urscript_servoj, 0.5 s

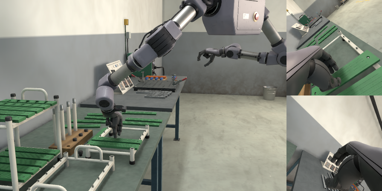R joints -36 26 136 9 -22 9, 394 -282 350, 62 11 -78, 74 24 63, 43, tips 15 18 124, 23 76 125, 5 76 125, -11 40 66, -27 38 59. L joints -28 59 72 116 -52 -102, 217 565 91, 1 0 -100, -59 81 0, 18, tips 15 -30 124, 22 -64 125, 5 -64 125, -11 -40 66, -27 -38 60. Torso joints 679. Base. Camera -844 1331 556, 73 -64 -21, -66 -75 0
servoj([-0.6198, 0.4570, 2.3793, 0.1542, -0.3817, 0.1515]) # right
rq_move(141) # right
set_thumb([0.015, 0.018, 0.124]) # right
set_index([0.023, 0.076, 0.125]) # right
set_middle([0.005, 0.076, 0.125]) # right
set_ring([-0.011, 0.040, 0.066]) # right
set_little([-0.027, 0.038, 0.059]) # right
servoj([-0.4852, 1.0340, 1.2518, 2.0316, -0.9149, -1.7862]) # left
rq_move(206) # left
set_thumb([0.015, -0.030, 0.124]) # left
set_index([0.022, -0.064, 0.125]) # left
set_middle([0.005, -0.064, 0.125]) # left
set_ring([-0.011, -0.040, 0.066]) # left
set_little([-0.027, -0.038, 0.060]) # left
set_torso([0.679])
set_base([0.000, 0.000, 0.0000])

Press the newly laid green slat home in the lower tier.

servoj([-0.6201, 0.4574, 2.3793, 0.1534, -0.3816, 0.1524]) # right
rq_move(140) # right
set_index([0.023, 0.077, 0.125]) # right
set_middle([0.005, 0.076, 0.126]) # right
set_little([-0.027, 0.037, 0.060]) # right
servoj([-0.4512, 1.0029, 1.2176, 1.9981, -0.9370, -1.7953]) # left
rq_move(243) # left
set_thumb([0.015, -0.037, 0.124]) # left
set_index([0.022, -0.057, 0.125]) # left
set_middle([0.005, -0.055, 0.125]) # left
set_little([-0.027, -0.038, 0.059]) # left
set_base([0.000, 0.000, 0.0002])
